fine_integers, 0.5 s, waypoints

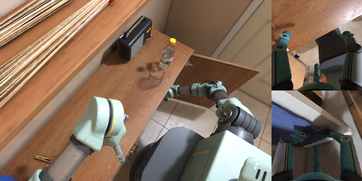R 417 -366 459, 47 33 -82, -16 94 29, 50, tips 0 -32 146, 29 18 146, -29 17 147. L 379 50 1043, 0 0 -100, 0 -100 0, 142, tips 0 82 147, 71 -41 147, -71 -41 147. Camera 283 103 1615, 20 -39 -90, -83 -55 5
41653,-36556,45880,-1125,25871,4382,5045,0,-3211,14648,2851,1831,14644,-2905,1704,14669,37942,4962,104315,-31398,-1,32,14210,0,8202,14656,7109,-4105,14653,-7108,-4105,14653

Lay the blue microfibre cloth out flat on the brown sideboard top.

41307,-36736,45537,-1123,25880,4402,3374,0,-2343,14638,2192,1291,14619,-2060,1211,14668,37944,4968,104316,-31407,-1,16,14210,0,8202,14656,7109,-4105,14653,-7108,-4105,14653
